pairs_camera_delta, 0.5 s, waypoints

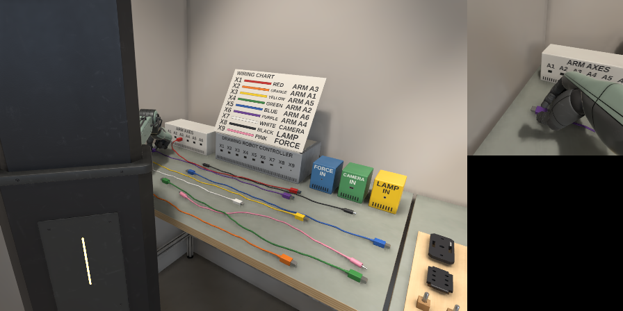R -380 -34 1376, -44 69 57, 58 -26 77, 1, tips 21 41 149, 22 72 150, 8 52 83, -14 48 74. Base. Camera 493, 4 -93 -36

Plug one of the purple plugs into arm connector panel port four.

position x=+0 y=-12 z=-5 rotation rx=-0.1 ry=+1.9 rz=+0.7 grip=-1 thumb thumb_x=+1 thumb_y=+15 thumb_z=-5 index index_x=+2 index_y=-14 index_z=-5 middle middle_x=+0 middle_y=+1 middle_z=-6 ring ring_x=+0 ring_y=+2 ring_z=-6 | base forward=+0 left=+0 turn_left=+0.0
